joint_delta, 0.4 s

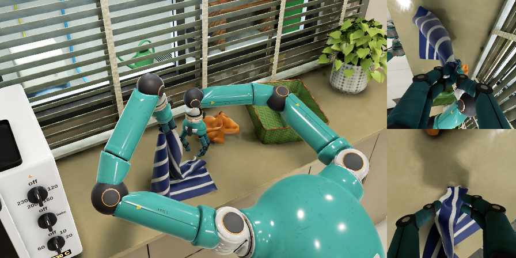R joints 137 28 -84 68 -70 91 33, 528 74 70, 0 0 -100, -81 -59 0, 36, tips 0 -27 145, 12 26 147, -12 26 147. L joints 138 88 -56 102 119 -100 -121, 456 217 292, 33 -31 -89, 94 6 32, 0, tips 0 5 144, 12 -5 147, -12 1 145. Torso joints 361. Base. Camera -439 632 1055, 68 -39 -62, -51 -86 -1

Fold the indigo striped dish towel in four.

R494492494490500496527490t500505500i500495500m500495500 Lt500492496i500508496m500504498
